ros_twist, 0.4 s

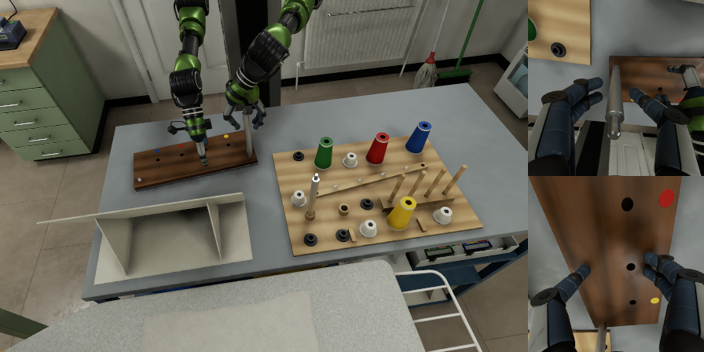R 485 -284 38, 0 0 -100, -100 -1 0, 73, tips 0 -45 145, 12 45 146, -12 45 146. L 526 -136 168, -1 1 -100, -4 -100 -1, 36, tips 0 27 145, 12 -26 146, -12 -26 147. Base. Camera 1207 -209 813, -59 10 -80, 21 98 -4

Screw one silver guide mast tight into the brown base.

right_twist: {linear: {x: 0.000, y: 0.000, z: 0.000}, angular: {x: 0.00, y: 0.00, z: 0.00}}
right_gripper: {position: 0.073}
right_thumb: {thumb_x: 0.000, thumb_y: 0.000, thumb_z: 0.000}
right_index: {index_x: 0.000, index_y: 0.000, index_z: 0.000}
right_middle: {middle_x: 0.000, middle_y: 0.000, middle_z: 0.000}
left_twist: {linear: {x: 0.003, y: 0.002, z: 0.001}, angular: {x: 0.00, y: 0.00, z: 1.34}}
left_gripper: {position: 0.036}
left_thumb: {thumb_x: 0.000, thumb_y: 0.000, thumb_z: 0.000}
left_index: {index_x: 0.000, index_y: 0.000, index_z: 0.000}
left_middle: {middle_x: 0.000, middle_y: 0.000, middle_z: 0.000}
cmd_vel: {linear: {x: 0.000, y: 0.000}, angular: {z: 0.000}}
